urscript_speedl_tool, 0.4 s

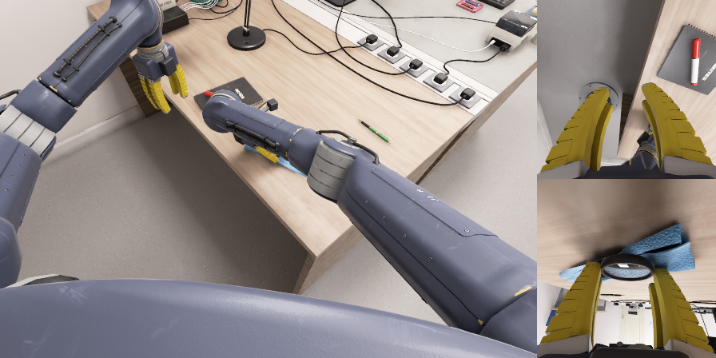R 18 695 561, 55 81 21, -35 0 94, 78. L -274 553 606, 0 100 0, 53 0 85, 50. Camera 1470, 0 85 53, 100 0 0

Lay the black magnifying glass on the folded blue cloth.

speedl(in_tool([-0.001, 0.000, -0.001, 0.00, 0.00, 0.00]), a=5) # right
rq_move(27) # right
speedl(in_tool([0.000, 0.000, 0.000, 0.00, 0.00, 0.00]), a=5) # left
rq_move(140) # left
